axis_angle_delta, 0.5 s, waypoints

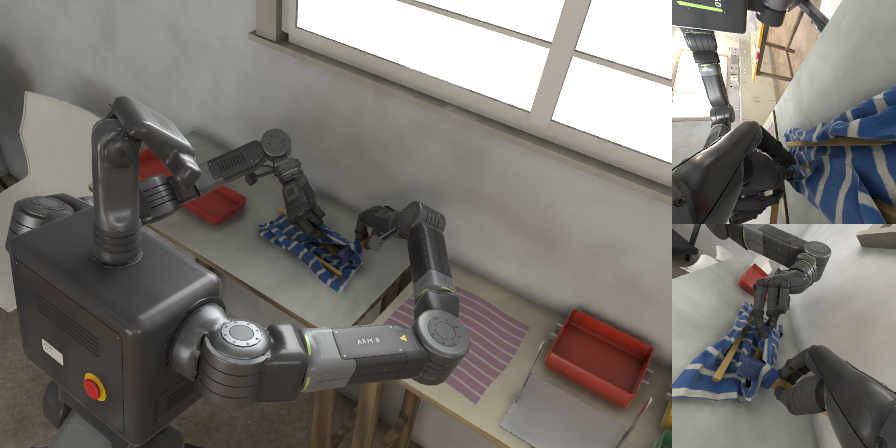R 614 -113 830, 14 19 -97, 29 93 23, 0, tips 17 44 123, 26 57 127, 6 57 128, -10 43 56, -22 42 51. L 568 -8 838, 33 -58 -75, 87 50 0, 0, tips 14 -40 125, 24 -48 125, 7 -51 128, -10 -43 56, -22 -41 51. Base. Camera -319 -608 1757, 65 41 -64, 58 -81 7

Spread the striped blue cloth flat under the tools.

right position: -0.3 -0.5 0.1; rotation: -0.05 0.05 -1.00 9.8; thumb: -0.5 2.9 -1.5; index: -0.8 -2.5 -1.2; middle: -0.1 -2.4 -1.5; ring: 0.0 0.0 0.0; little: 0.1 -0.1 0.0
left position: 0.0 0.1 0.1; rotation: -0.57 -0.29 0.77 0.1; thumb: 0.7 -4.3 -2.6; index: -0.8 2.0 -1.1; middle: -0.4 2.5 -1.7; ring: 0.0 0.0 0.0; little: 0.1 0.1 0.1
base: 0.0 0.0 0.0
